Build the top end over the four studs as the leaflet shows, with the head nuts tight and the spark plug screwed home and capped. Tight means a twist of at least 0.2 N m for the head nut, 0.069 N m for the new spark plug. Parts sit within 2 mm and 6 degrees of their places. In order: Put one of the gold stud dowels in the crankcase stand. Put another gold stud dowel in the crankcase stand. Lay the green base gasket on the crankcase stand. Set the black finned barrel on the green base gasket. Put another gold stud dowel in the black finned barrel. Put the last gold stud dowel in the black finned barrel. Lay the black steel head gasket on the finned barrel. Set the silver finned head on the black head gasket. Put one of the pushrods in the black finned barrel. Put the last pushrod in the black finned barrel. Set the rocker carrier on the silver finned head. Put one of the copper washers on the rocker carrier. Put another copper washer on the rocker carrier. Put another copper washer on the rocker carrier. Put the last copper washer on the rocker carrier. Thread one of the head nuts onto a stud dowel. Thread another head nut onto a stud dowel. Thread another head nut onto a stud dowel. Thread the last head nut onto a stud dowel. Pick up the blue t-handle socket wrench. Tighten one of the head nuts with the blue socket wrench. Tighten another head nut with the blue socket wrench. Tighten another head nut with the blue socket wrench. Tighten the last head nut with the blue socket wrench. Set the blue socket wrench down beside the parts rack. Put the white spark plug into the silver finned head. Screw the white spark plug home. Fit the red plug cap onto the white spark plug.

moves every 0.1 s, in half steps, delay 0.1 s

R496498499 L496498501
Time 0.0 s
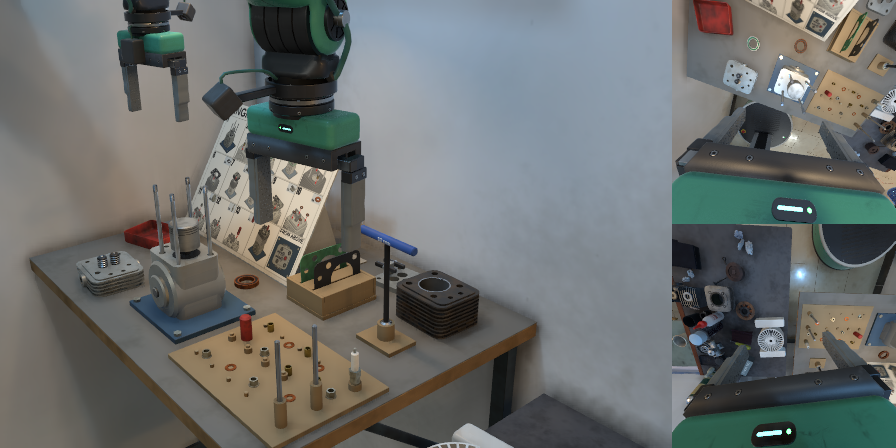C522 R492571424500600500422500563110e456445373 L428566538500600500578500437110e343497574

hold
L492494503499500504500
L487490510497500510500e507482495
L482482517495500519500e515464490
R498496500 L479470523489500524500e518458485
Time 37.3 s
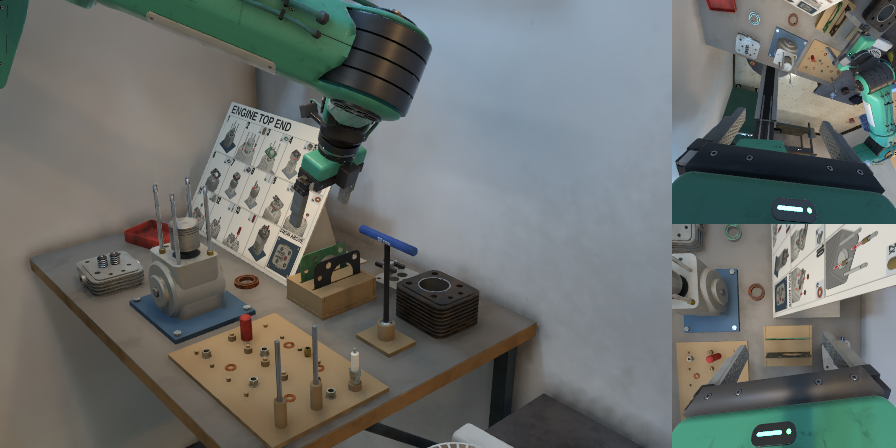C522 R493612544476592532571495570110e509529438 L458513579472583452579491439110e381457589

R508574503497514508500
R500558500
R498534498
R498514498502500498500
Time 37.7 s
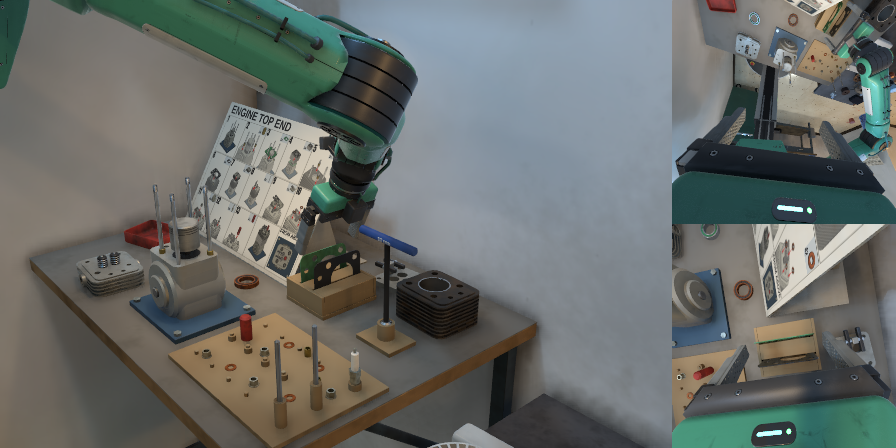C522 R495626544473591532578501563110e506537442 L458513579472583452579491439110e381457589

hold
hold
hold
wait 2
R496496501
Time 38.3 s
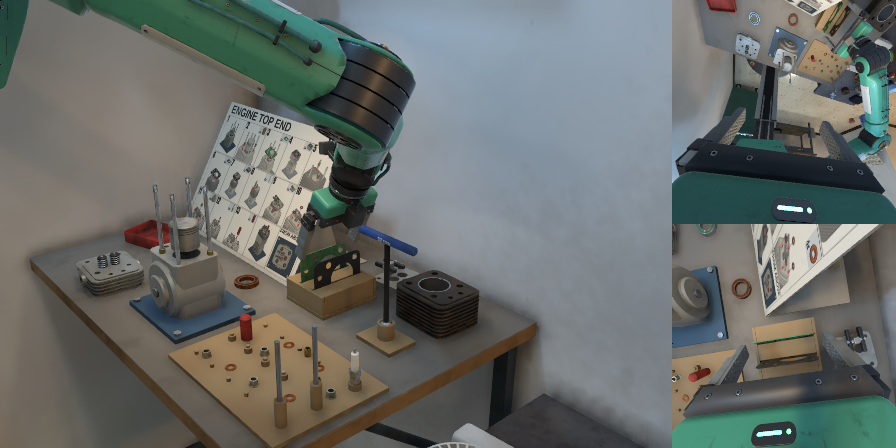C522 R495628544473591533578500563110e505538442 L458513579472583452579491439110e381457589

hold
R496496501
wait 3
R496502499495500497500
R493508497493500493500
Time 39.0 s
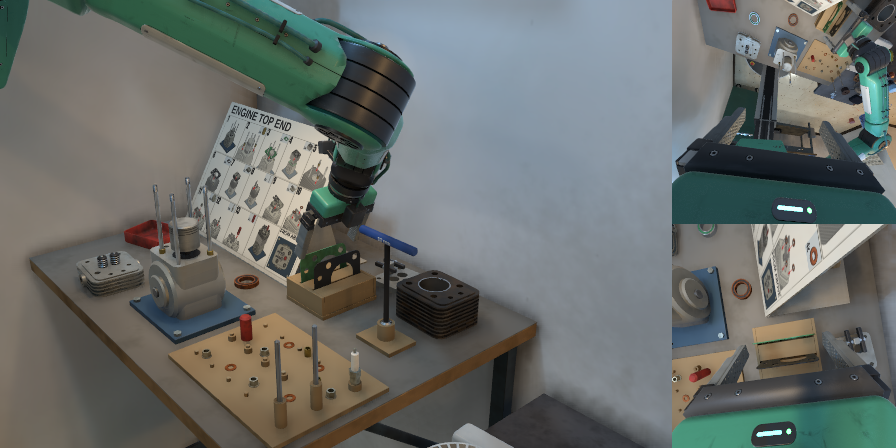C522 R495627544474591533578500563110e505538442 L458513579472583452579491439110e381457589

R494518499495500495500e499504520
R496528501498500498500
R498534500498500498500
R495534497
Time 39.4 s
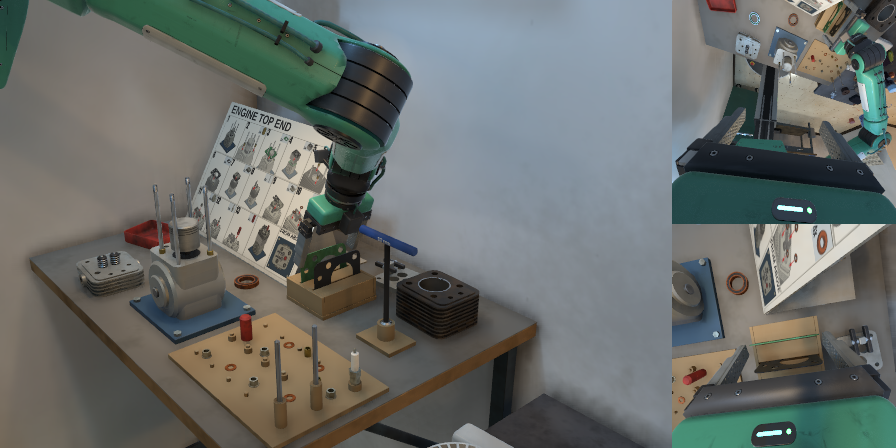C522 R495633544476593529578500563110e505538445 L458513579472583452579491439110e381457589

R497528496
R496522499
R496512501
hold
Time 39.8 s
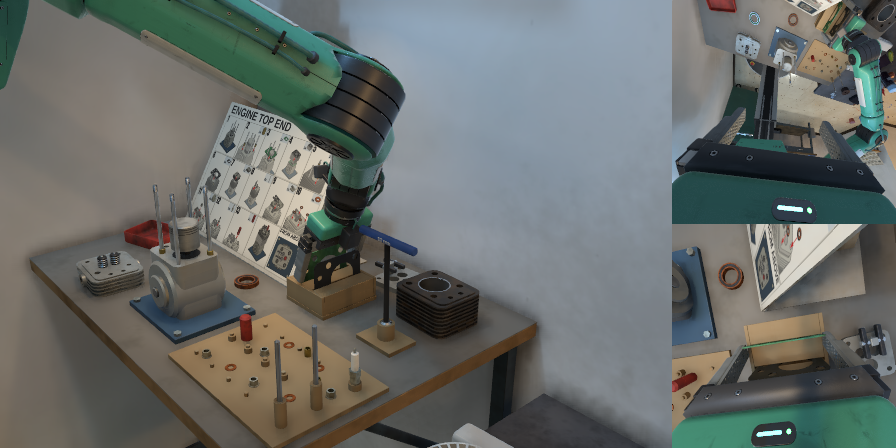C522 R494639544477593529578500563110e503542447 L458513578472583452579491439110e381457589

hold
R498498498500500500491
hold
hold
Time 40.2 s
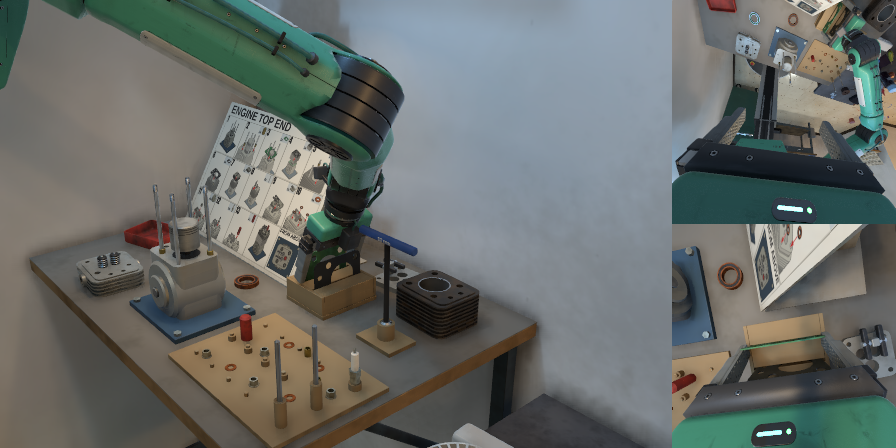C522 R494639544476593529578500563104e503542447 L458513579472583452579491439110e381457589

hold
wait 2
R500484500
R500466500
R498438500
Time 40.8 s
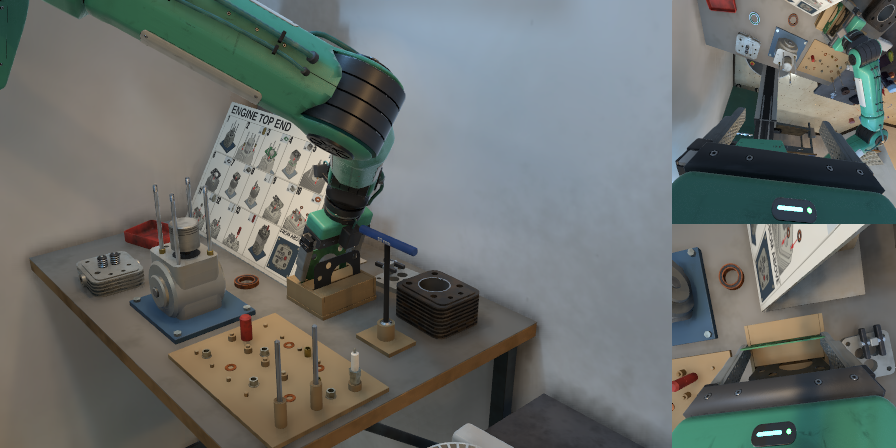C522 R494637544476593529578500563104e503542446 L458513579472583452579491439110e381457589

R496414499e520462483
R498388498e525448480
R496374499500496500500e525442480
R488380500502482500500
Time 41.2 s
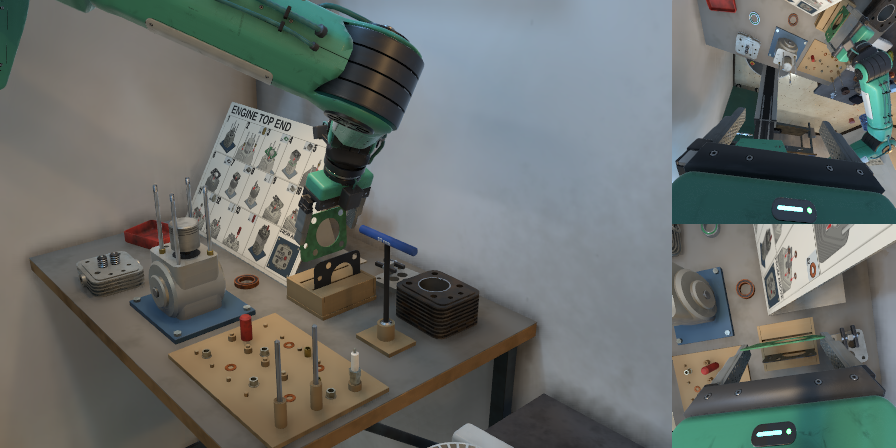C522 R495617544477593529578500563104e507533442 L458513578472583452579491439110e381457589

R478398499504464497500
R469430496503446495500
R465458495505434495500
R463472495508428497500
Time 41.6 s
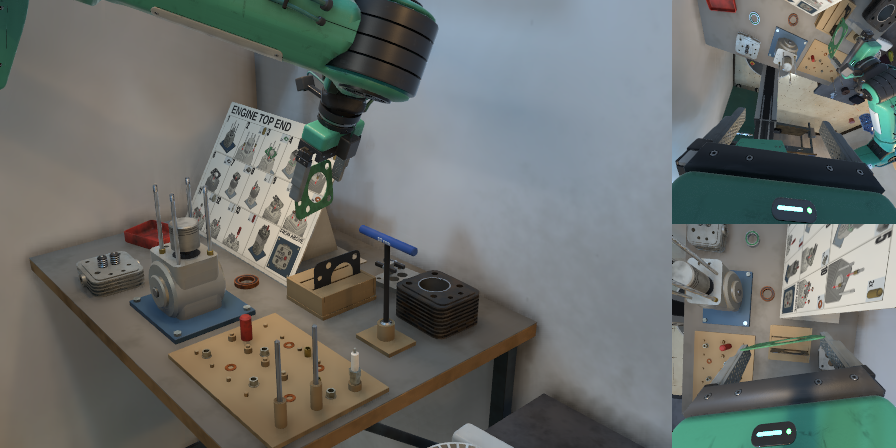C522 R490599543471593523555496584104e511525440 L458513579472583452579491439110e381457589

R461478493508426497500
R461480493510428499500e502496530
R465480495512428500500
R465478495512428502500
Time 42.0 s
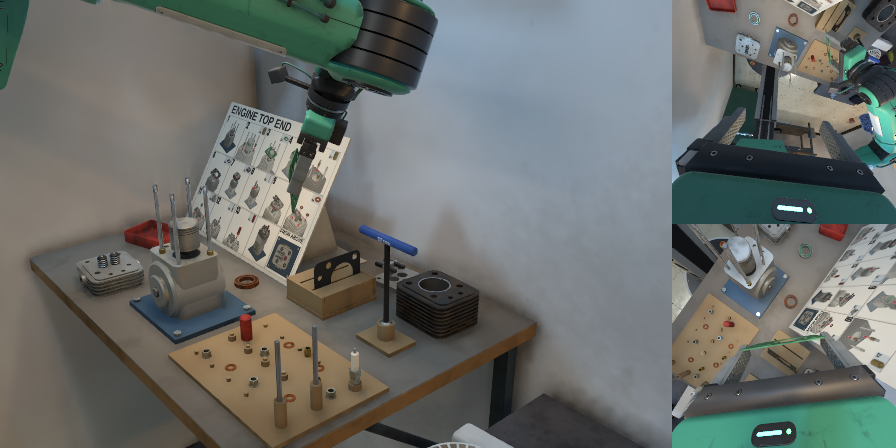C522 R483594542463592512503488599104e511524444 L458513579472583452579491439110e381457589

R463476493513428504500
R465478493515428508500
R465478493516430510500
R463478493518430512500
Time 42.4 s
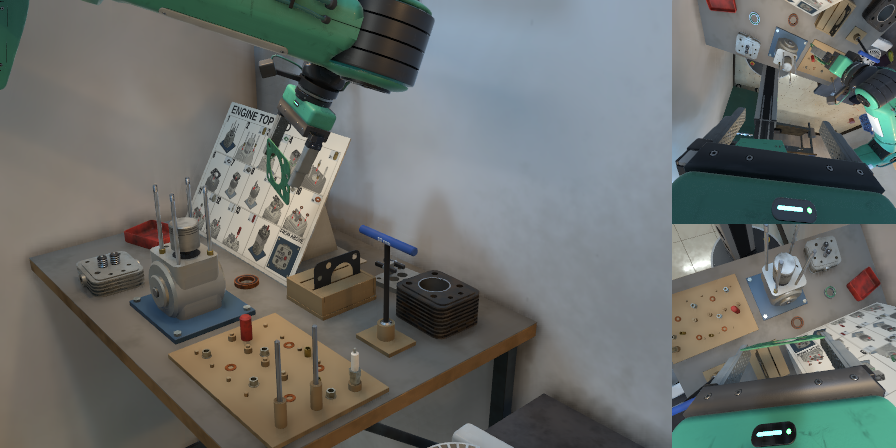C522 R476590541456590500452477585104e511524449 L458513579472583452579491439110e381457589

R463478493520430513500e496502529
R461480493521432517500e496502531
R463478493521434519500
R463478493523434519500
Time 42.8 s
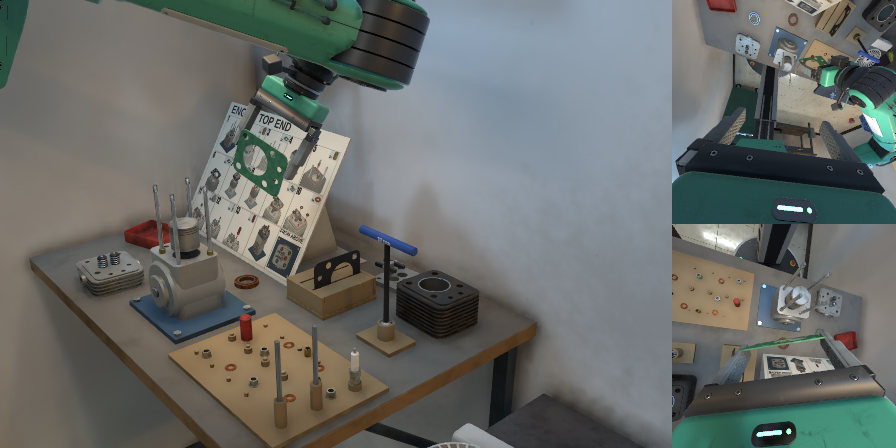C522 R468586539449585488421459546104e510525454 L458513579472583452579491439110e381457589

R465476495523434521500
R465478495526436525500
R465480495524442525500
R477486495514464516500
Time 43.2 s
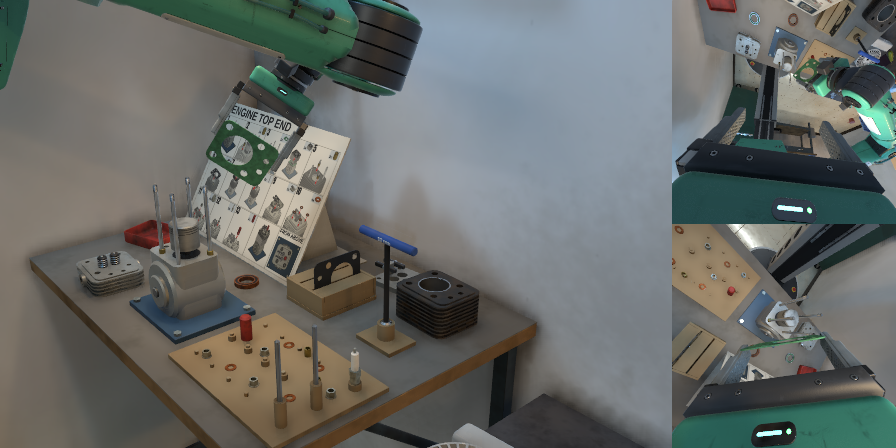C522 R461581538443579477419441496104e509527459 L458513579472583452579491439110e381457589

hold
hold
hold
hold
R482490499512474512500
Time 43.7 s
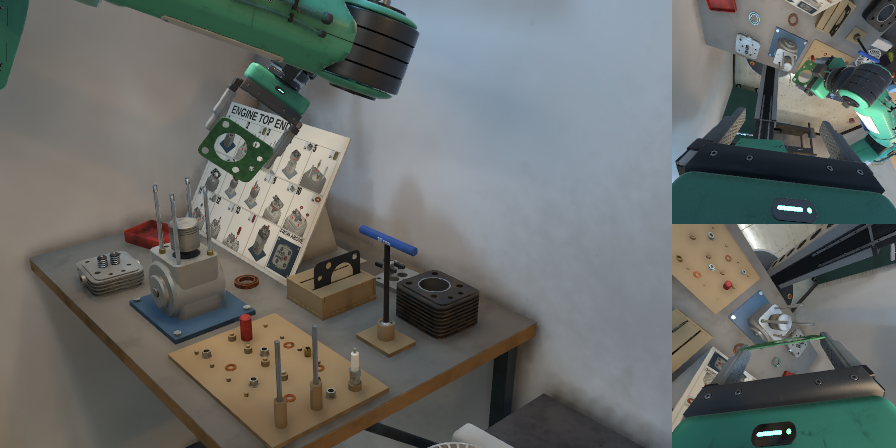C522 R459580538442577475423438486104e508528461 L458513579472583452579491439110e381457589

R467480497524450527500
R461476495531442532500e490512528
R463476495531442534500e489510526
R465476495531444536500
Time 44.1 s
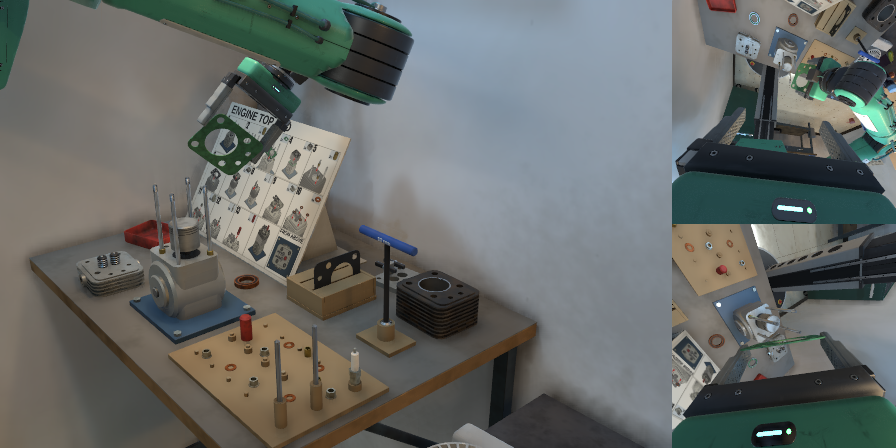C522 R454577537439572468442431456104e507530464 L458513579472583452579491439110e381457589

R465476495532448538500
R465476493532450540500
R465476493534450542500
R465476493534452542500e489508524
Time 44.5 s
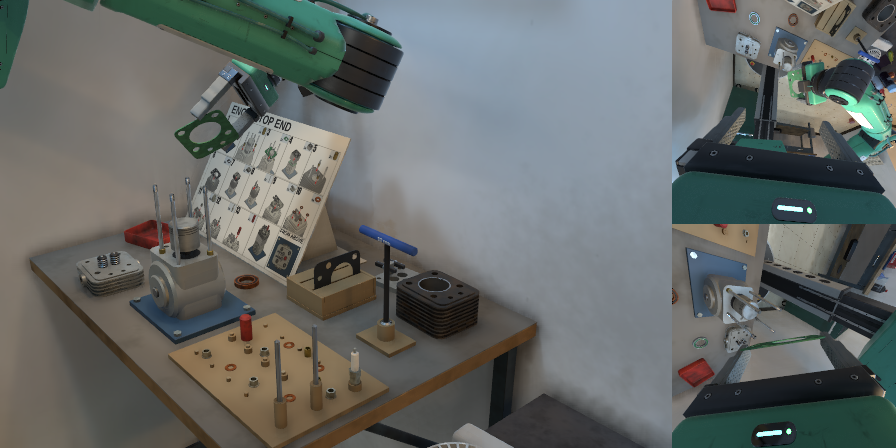C522 R447572536434563459487436424104e504534468 L458513579472583452579491439110e381457589

R465476493534454544500e495496525
R467476495537456545500e495494525
R467480495537460547500e493500523
R467492497535462546500e491502523
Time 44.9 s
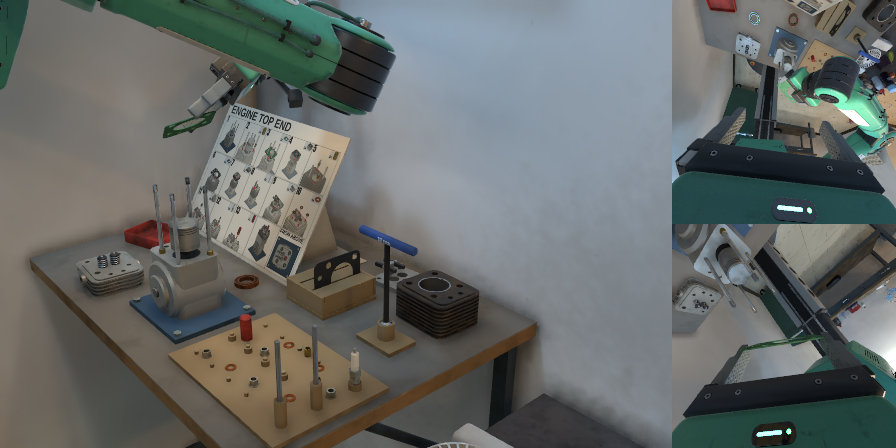C522 R440567535431553450533462414104e502535472 L458513579472583452579491439110e381457589

R471512496530466542500e488508526
R479544497522476529500e480522519
R486572498513486518500e474536514
R493586497505494507500
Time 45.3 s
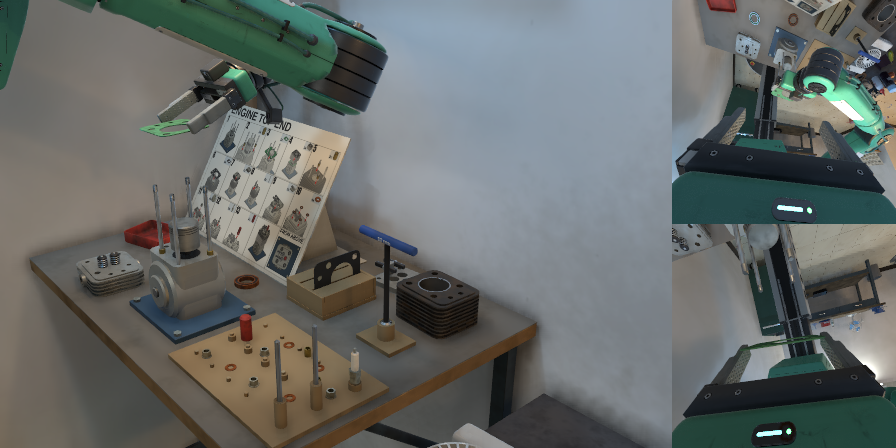C522 R435571534430543444561495421104e500537476 L458513579472583452579491439110e381457589

R497584496502498502500
R498564498
R496540501
R496518503
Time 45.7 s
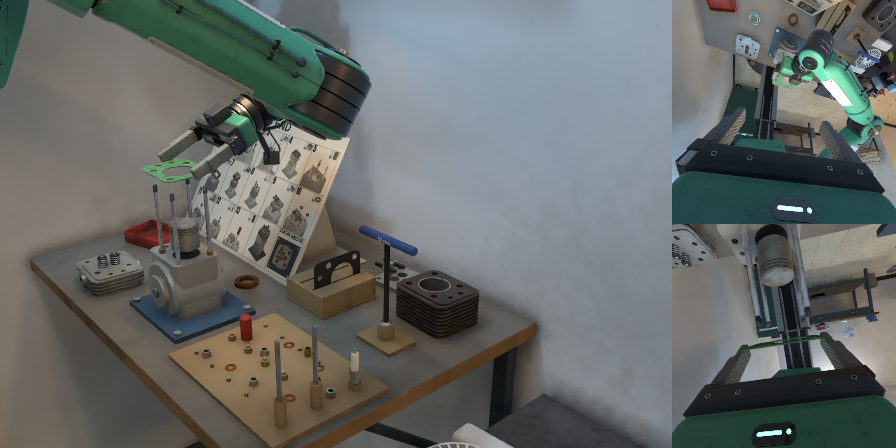C522 R434588534429542443563500422104e495545477 L458513579472583452579491439110e381457589

hold
hold
hold
hold
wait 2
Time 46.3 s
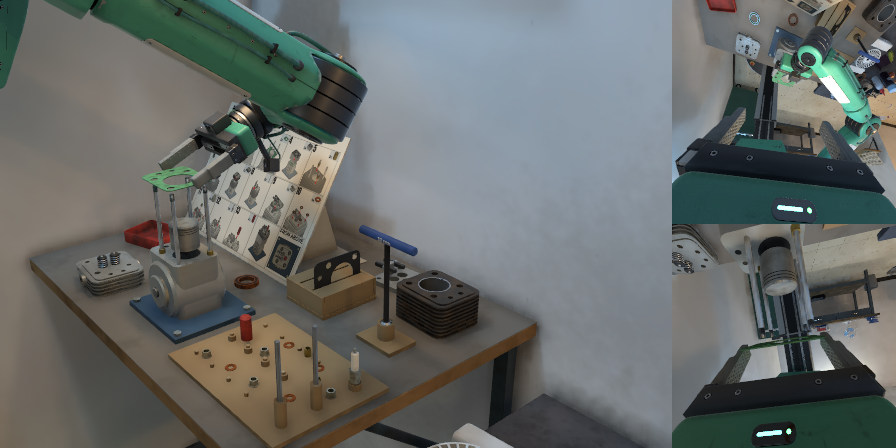C522 R434590535430542443563500422104e494546477 L458513579472583452579491439110e381457589

R498500498
R496504501
R496506501500500502500
R496506501500498502500
R498506498
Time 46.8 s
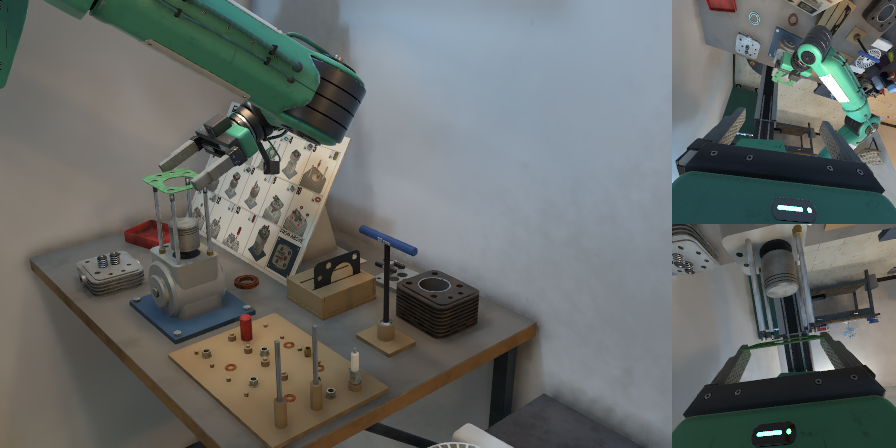C522 R434591535429542443563500422104e494546478 L458513579472583452579491439110e381457589

R496504499
R496504499
R496506499
R498508498
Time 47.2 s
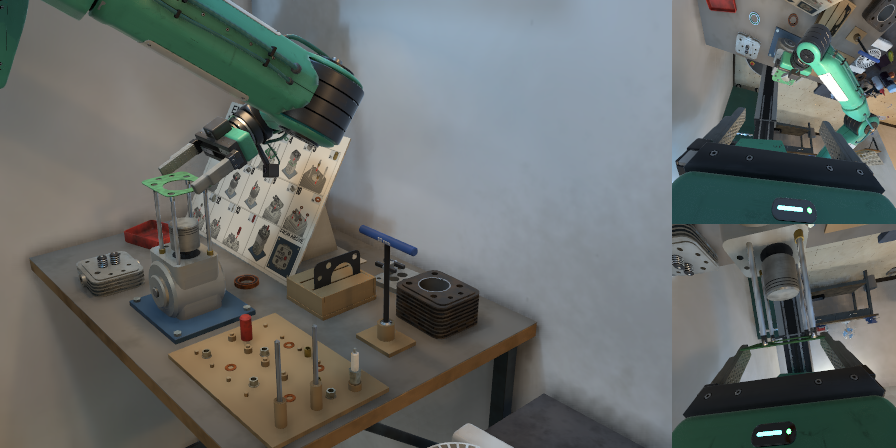C522 R434593535430541442564500423104e493547478 L458513579472583452579491439110e381457589

R498506498
hold
R498500500
hold
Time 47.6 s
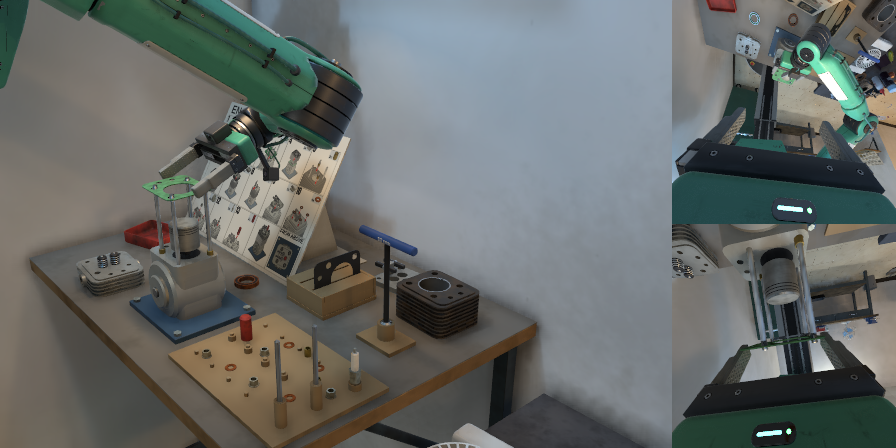C522 R434594534430541442564500423104e493548478 L458513579472583452579491439110e381457589

hold
hold
R496508499
R496520499e493504511
R496538501e488510514
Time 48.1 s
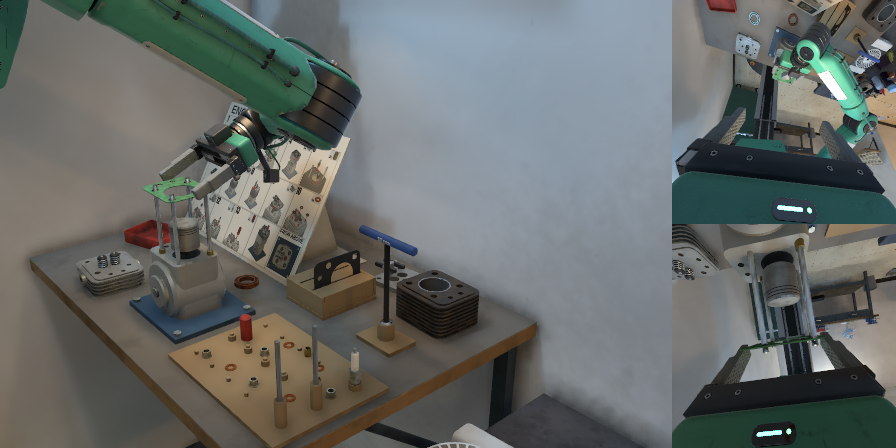C522 R434596534430541442564500423104e492548478 L458513579472583452579491439110e381457589

R498554500e480518515
R498562498e474522516
R496562499500500500500e472522518
R496562501e473522520
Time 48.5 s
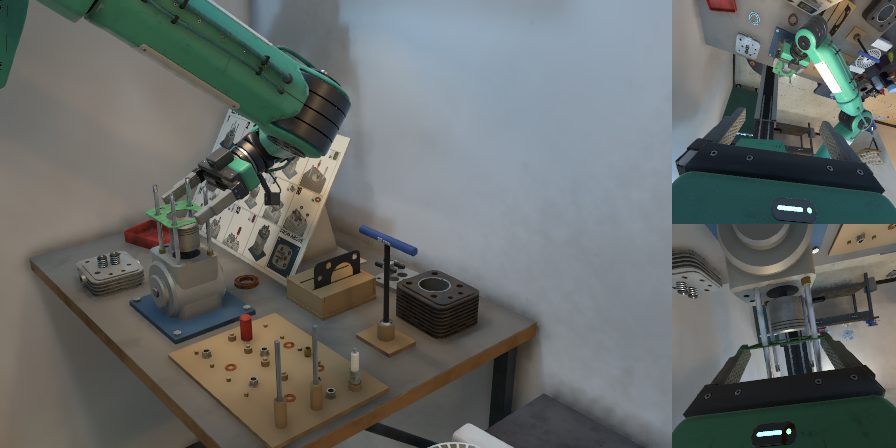C522 R434608535430541442564500423104e489551480 L458513579472583452579491439110e381457589

R498560500e473520520
R500546498
R500530498
R498514500
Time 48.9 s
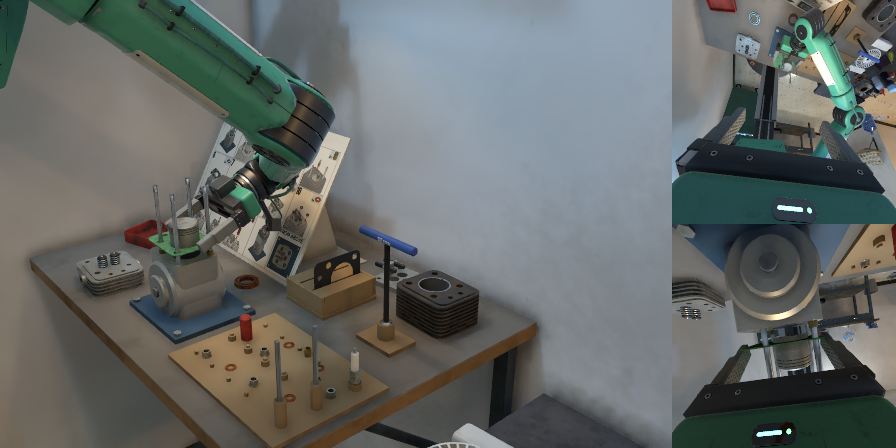C522 R434619535429541442564501423104e484555483 L458513579472583452579491439110e381457589

hold
R498498498
hold
hold
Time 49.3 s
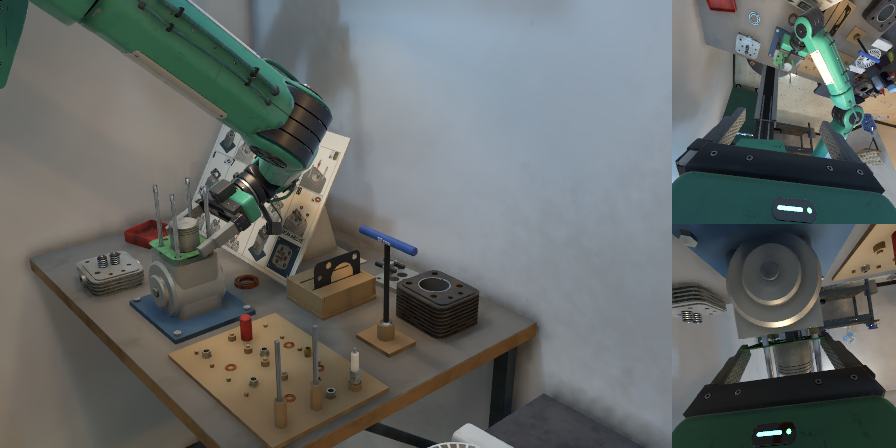C522 R434620535430541442564500423104e483556483 L458513579472583452579491439110e381457589

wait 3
R498500498498500500500
R500502498
R498502500
R498504500
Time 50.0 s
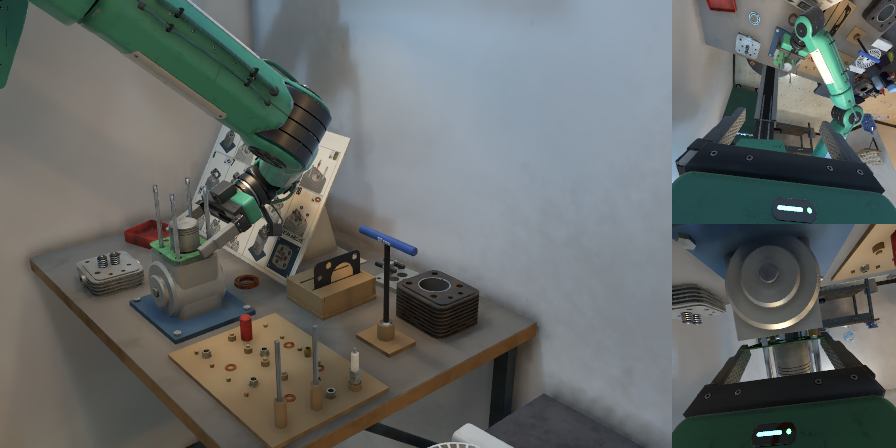C522 R434621535429541442564500423104e482556484 L458513579472583452579491439110e381457589

R498506498
R498506498
R498498498
hold
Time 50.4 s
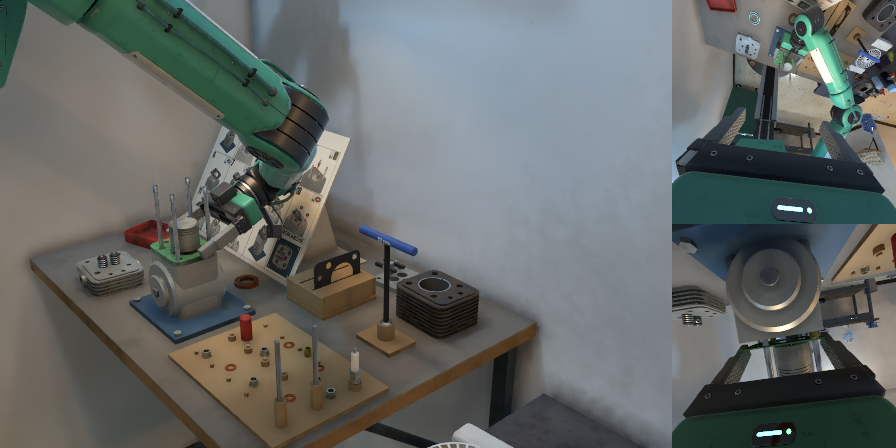C522 R434622535430540442564499423104e482557484 L458513578472583452579491439110e381457589

hold
hold
hold
hold
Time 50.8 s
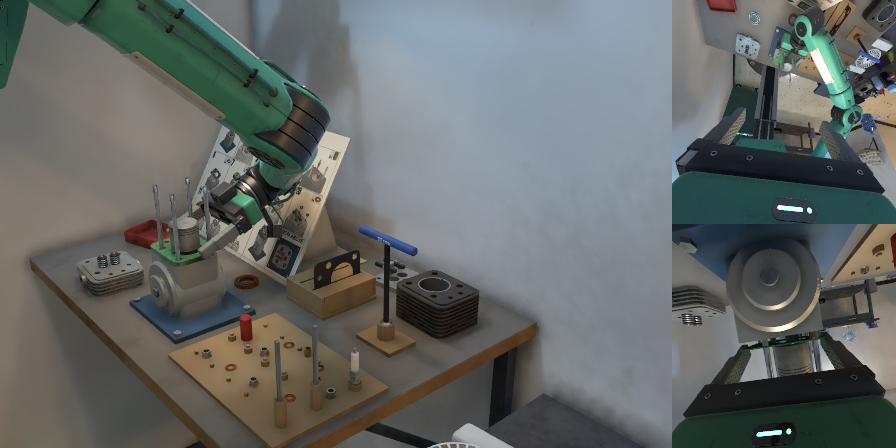C522 R434622535429540442564500423104e482557484 L458513579472583452579491439110e381457589

hold
hold
R500498500
R498498500
hold
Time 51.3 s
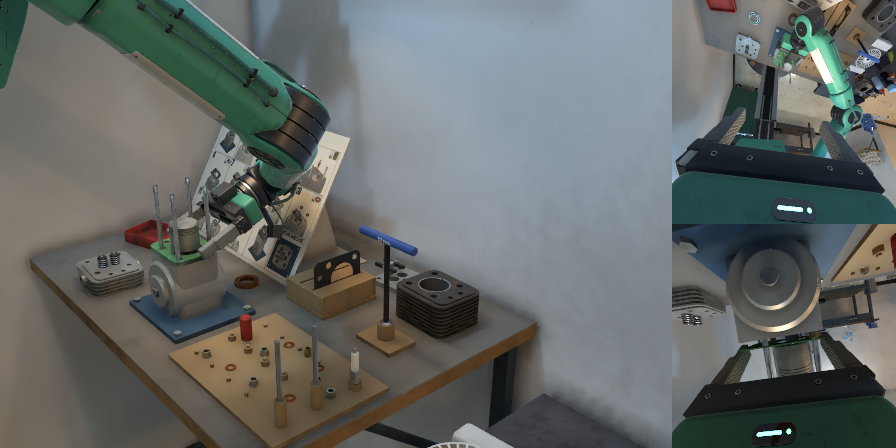C522 R434622535429540442564500423104e482557484 L458513579472583452579491439110e381457589

R496498499
hold
R497498496
hold
hold
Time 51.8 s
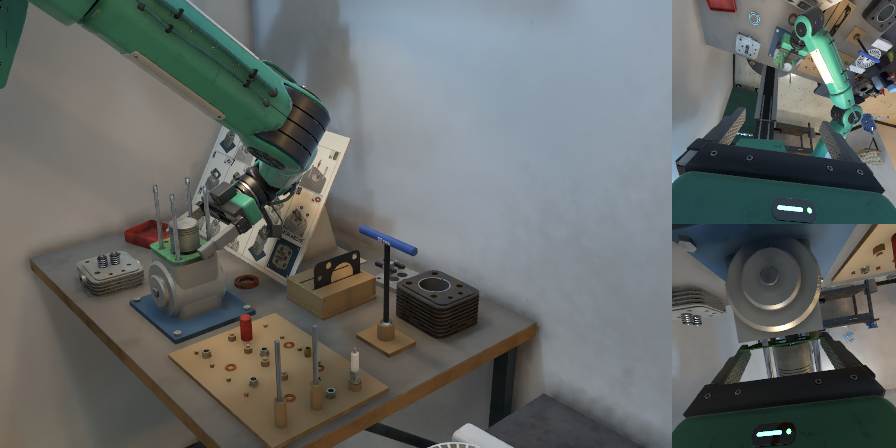C522 R434621535429541442564500423104e482557484 L458513579472583452579491439110e381457589

R500498498
hold
R500498500
R498498500
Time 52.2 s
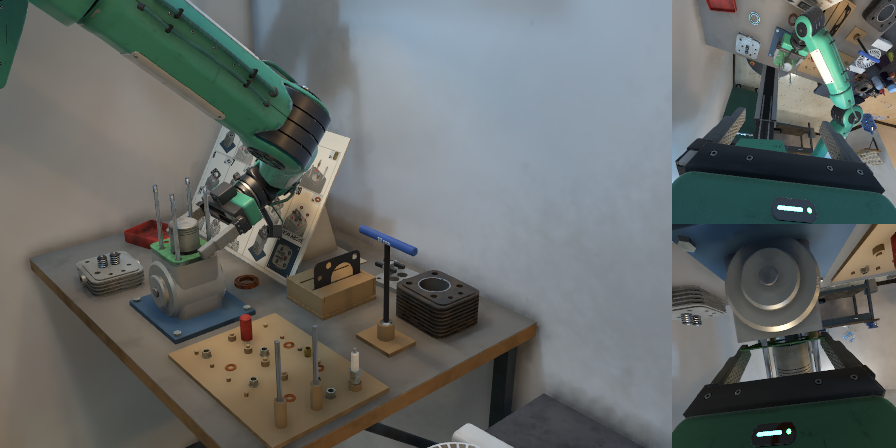C522 R434621535429540442564500423104e482557484 L458513579472583452579491439110e381457589

R498498498500500500500
R496498499
hold
hold
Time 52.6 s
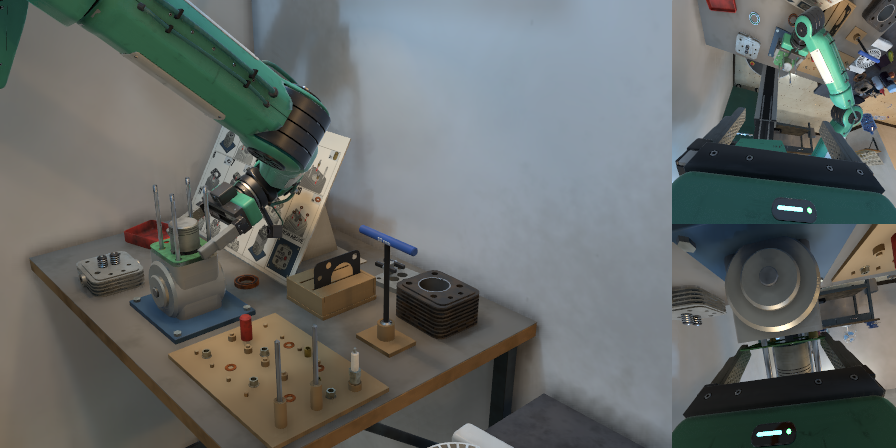C522 R434622535429540442563500423104e482557484 L458513579472583452579491439110e381457589

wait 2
R498502498
hold
R498498498
hold
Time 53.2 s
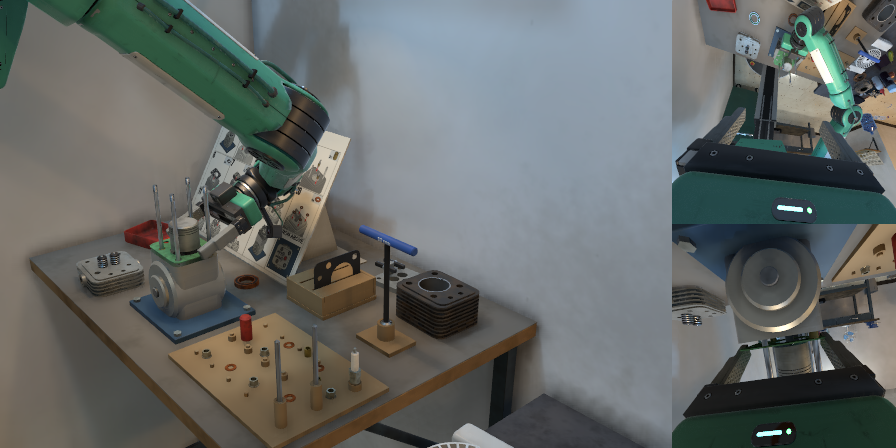C522 R434622535429540442564500423104e482557484 L458513579472583452579491439110e381457589

hold
hold
hold
hold
R498498500
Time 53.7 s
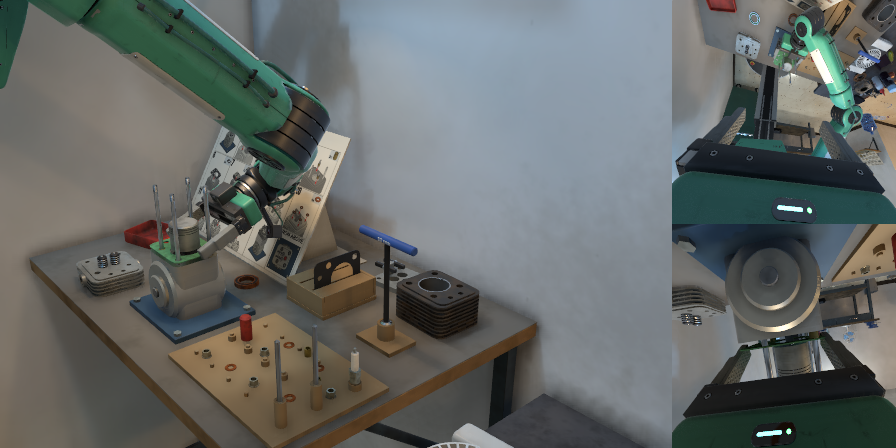C522 R434622535429540442563500423104e482557484 L458513579472583452579491439110e381457589

R500498502
R498498502
R494498501
R494498499
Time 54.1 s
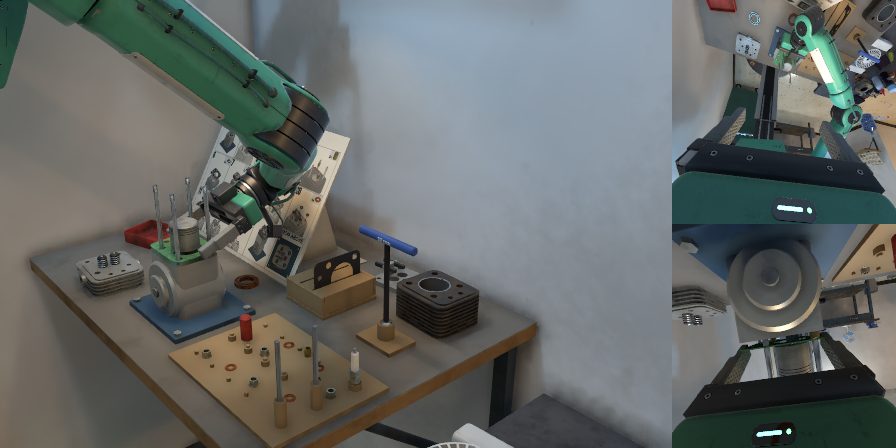C522 R434622535429540442563500423104e482557484 L458513579472583452579491439110e381457589

R495498497
R497500494
hold
R499500496
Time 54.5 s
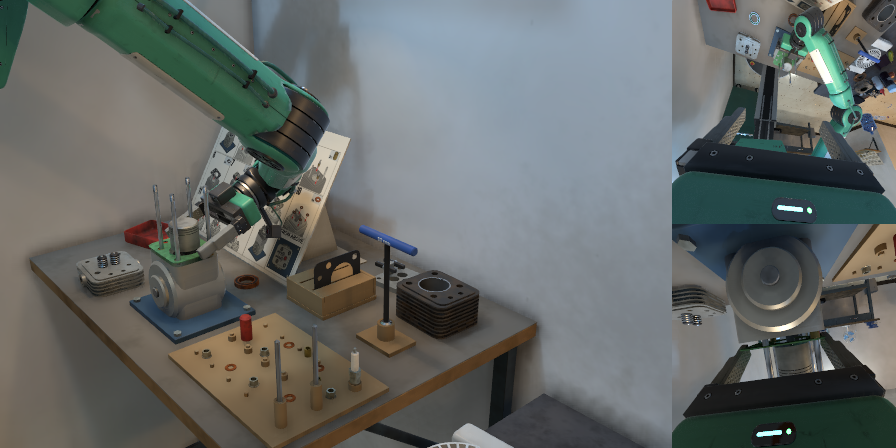C522 R434622535429540442563500423104e482557484 L458513579472583452579491439110e381457589

R501500496
R502500498
R502500500
hold
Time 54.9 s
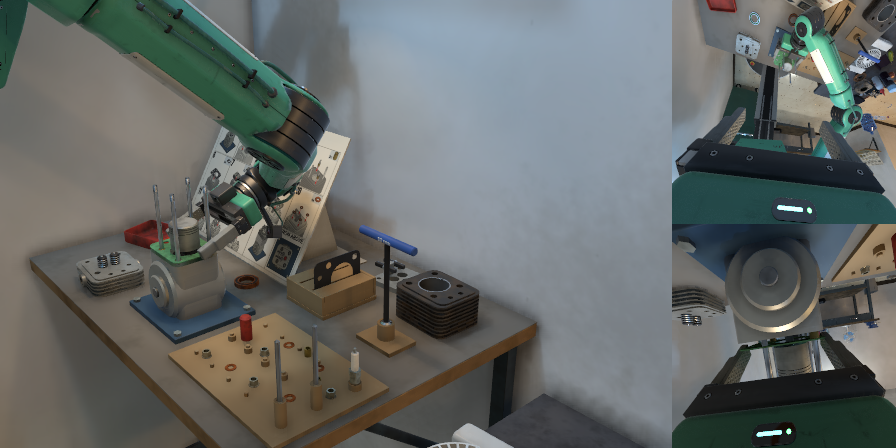C522 R434622535429540442564500423104e482557484 L458513579472583452579491439110e381457589

R498498498
hold
hold
hold
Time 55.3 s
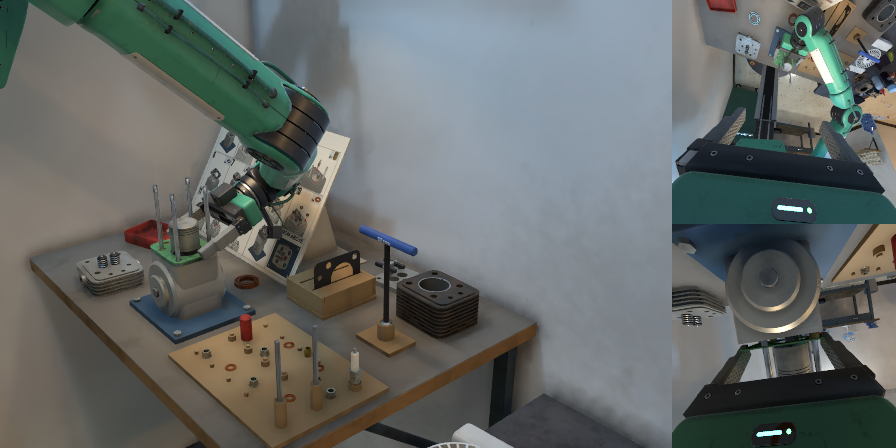C522 R434622535429540442563500423104e482557484 L458513579472583452579491439110e381457589

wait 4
R498500498
R498504498
R498504498
hold
hold
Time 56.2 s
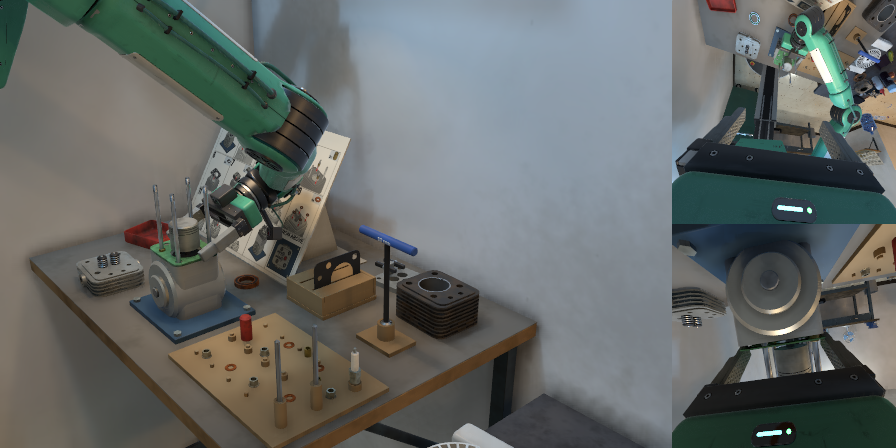C522 R434623535429540442564500423104e481557484 L458513579472583452579491439110e381457589

R498500498500500500507
hold
hold
hold
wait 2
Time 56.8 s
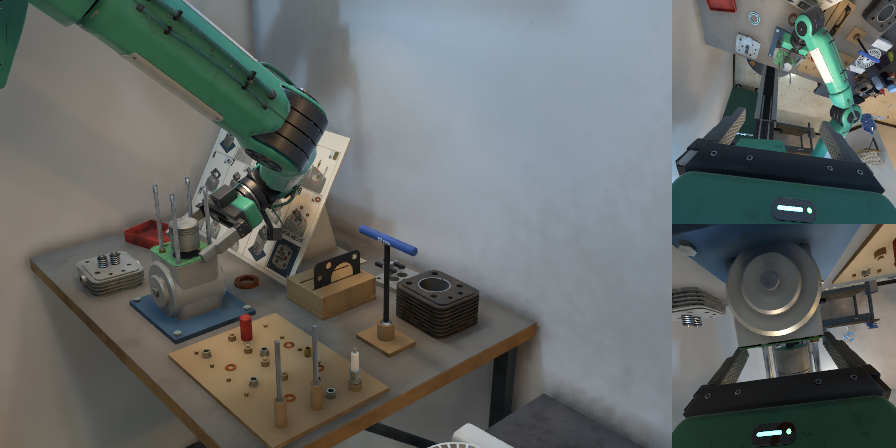C522 R434623535429540442563501423110e481557484 L458513579472583452579491439110e381457589

hold
hold
R498486500
R498468500
R500444500
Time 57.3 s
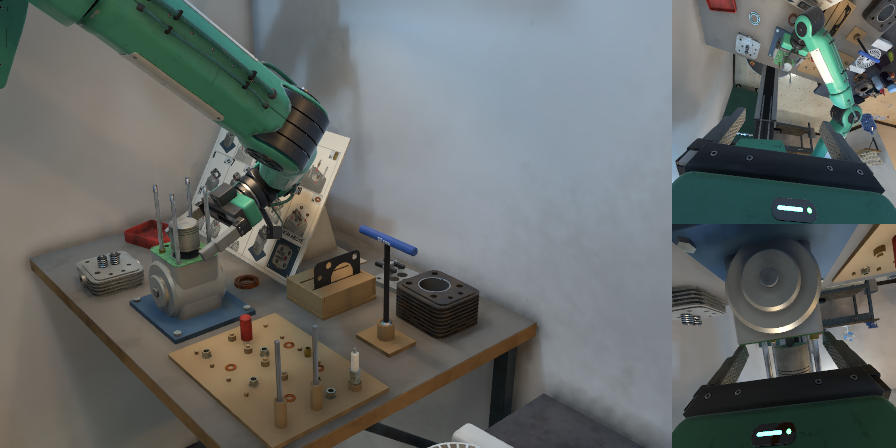C522 R434620535429540442564500423110e483556483 L458513579472583452579491439110e381457589

R498422500
R498394498e538464486
R502378498500502498500e544454486
R514388496497504492500e544454482
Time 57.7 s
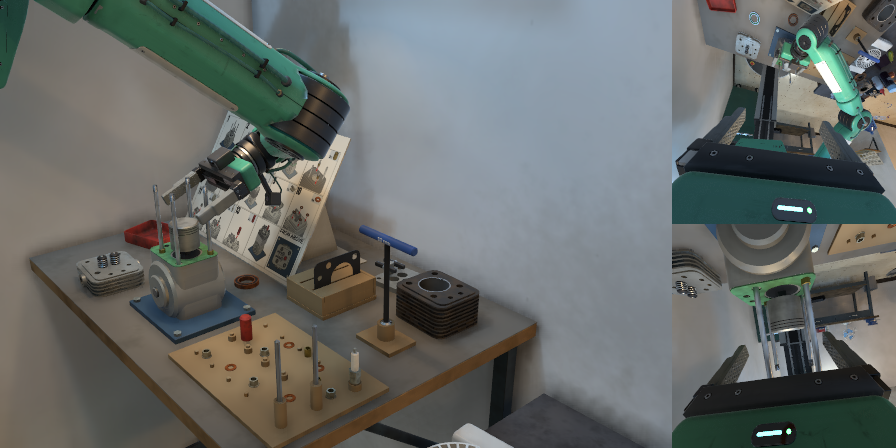C522 R434602535429541442563500423110e488552480 L458513579472583452579491439110e381457589

R529410492496508486500e542456480
R553444490495514477500e541454474
R578478491493520465500
R599508488490526455500
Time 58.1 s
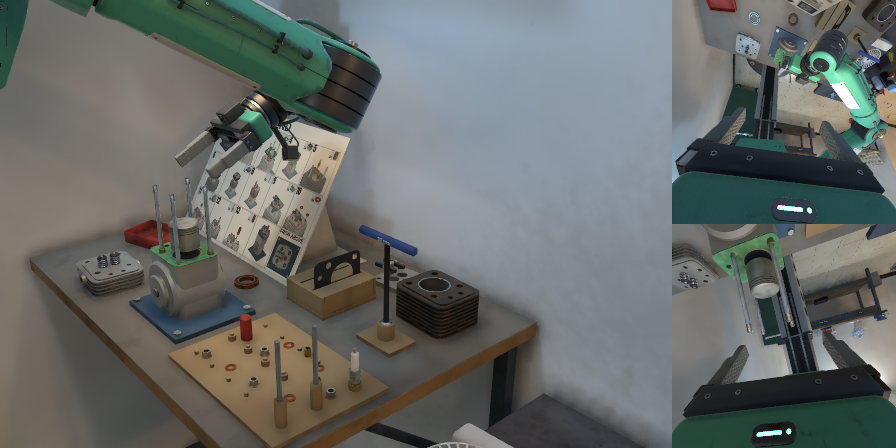C522 R444586533431549447556489418110e498542474 L458513579472583452579491439110e381457589

R613524484488530447500
R623532483490534443500
R627532484494538442500e528456458
R629528484496542444500e526456456
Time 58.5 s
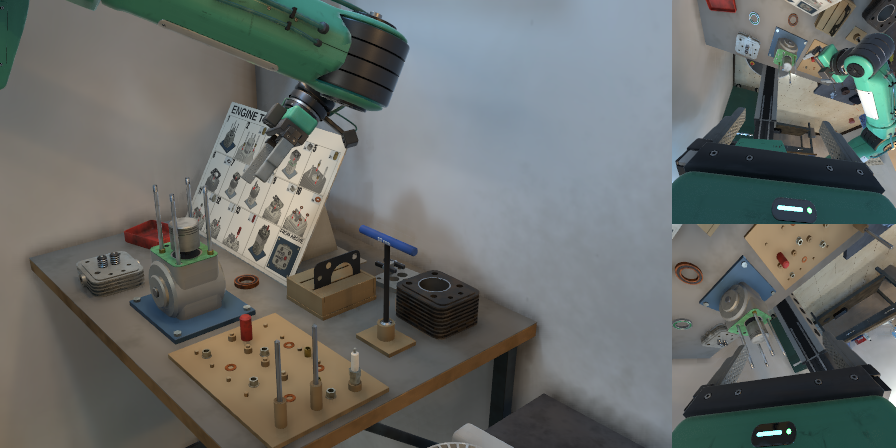C522 R469592530444571457526466410110e506533464 L458513579472583452579491439110e381457589

R629522484499546448500e522462453
R627522486501548449500
R627522486503548451500
R629520486508550454500
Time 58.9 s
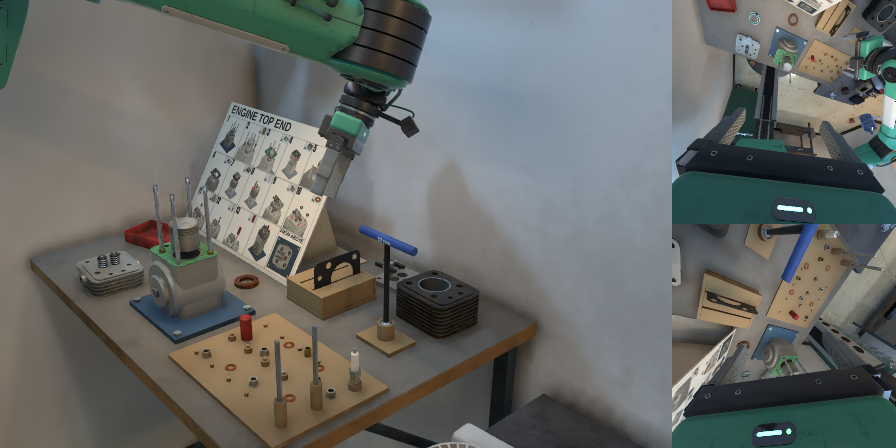C522 R498598527463589473479464409110e511524453 L458513578472583452579491439110e381457589

R631518485510552456500
R629518486513554460500e505484465
R623520487515552464500
R603536487514542470500
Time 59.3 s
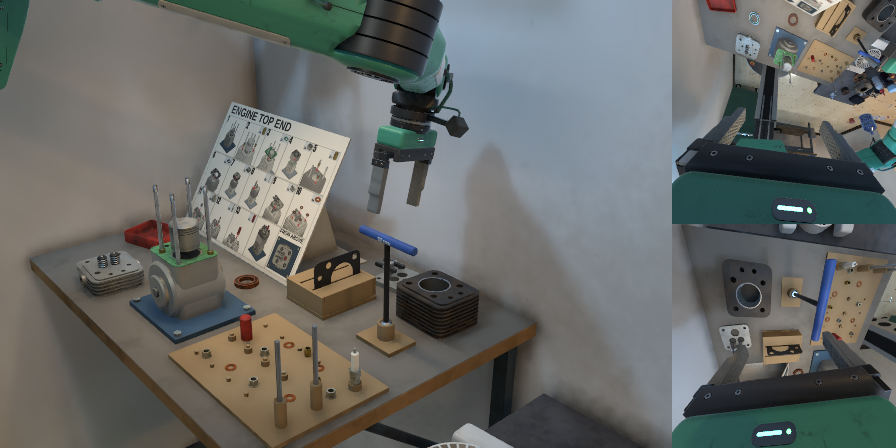C522 R527602524485598491436483425110e512520443 L458513578472583452579491439110e381457589

R577556489511532476500
R548574493508522483500
R522586497505512491500
R502590500501504496500
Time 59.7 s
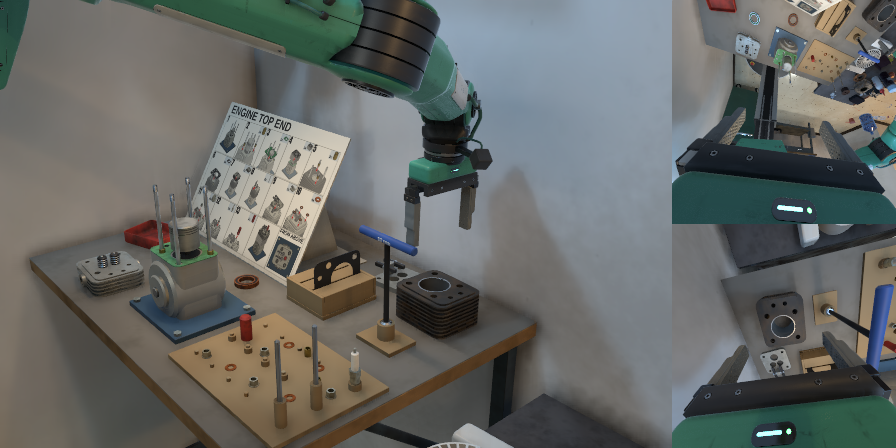C522 R543616521499600499420499440110e511523441 L458513579472583452579491439110e381457589

R494584501
R492560501
R494536499
R496516499
